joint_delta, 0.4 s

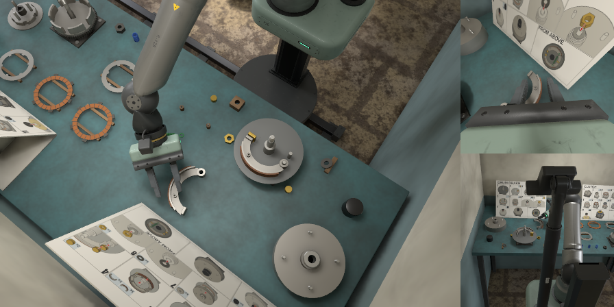R joints 4 46 -1 85 -109 -40 -109, 739 85 65, 47 57 -67, 77 -63 0, 39. Torso joints 485. Camera 811 318 863, -27 -19 -94, -58 81 0

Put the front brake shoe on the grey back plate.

R497528511491521522479500
